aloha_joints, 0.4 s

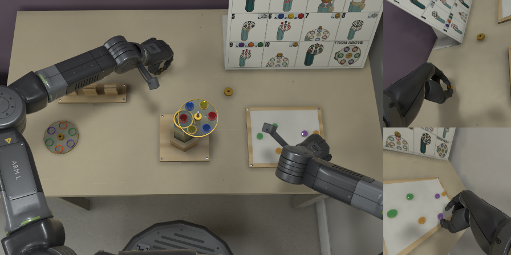R joints 110 45 -125 121 -128 82 -58, 468 -247 45, 0 -1 -100, 78 -63 0, 14, tips 15 27 124, 15 67 126, 6 44 74, -10 40 66, -21 39 59. L joints 100 40 -113 80 92 -34 7, 619 194 38, 0 1 -100, -83 56 0, 2, tips 15 -35 123, 16 -58 125, 7 -45 63, -10 -41 56, -22 -41 51. Torso joints 229. Base. Camera 139 -16 1091, 30 7 -95, 25 -97 1
[1.741, 0.705, -1.974, 1.396, 1.601, -0.588, 0.119, 0.02, 0.015, -0.035, 0.123, 0.016, -0.058, 0.125, 0.007, -0.045, 0.063, -0.010, -0.041, 0.056, -0.022, -0.041, 0.051, 1.925, 0.791, -2.175, 2.103, -2.232, 1.430, -1.007, 0.14, 0.015, 0.027, 0.124, 0.015, 0.067, 0.126, 0.006, 0.044, 0.074, -0.010, 0.040, 0.066, -0.021, 0.039, 0.059, 0.229, 0.000, 0.000, 0.000]

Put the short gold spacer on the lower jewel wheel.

[1.870, 0.741, -1.959, 1.505, 1.623, -0.695, 0.166, 0.00, 0.016, -0.046, 0.120, 0.018, -0.047, 0.121, 0.007, -0.045, 0.063, -0.011, -0.043, 0.056, -0.021, -0.041, 0.051, 1.925, 0.791, -2.175, 2.103, -2.232, 1.430, -1.007, 0.14, 0.015, 0.026, 0.124, 0.015, 0.067, 0.126, 0.006, 0.043, 0.074, -0.010, 0.040, 0.066, -0.021, 0.039, 0.059, 0.229, 0.000, 0.000, 0.000]
